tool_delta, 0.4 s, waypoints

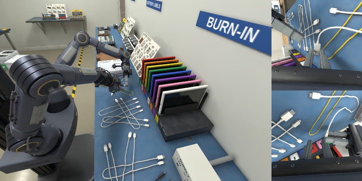R -83 518 653, 48 73 48, -21 -44 87, 24. L -58 541 718, 7 58 -81, -5 81 58, 15. Base. Camera 607, 1 64 77, 100 -1 0

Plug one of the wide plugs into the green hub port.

R504524514495500503500 L496502498509489493497 B500500500
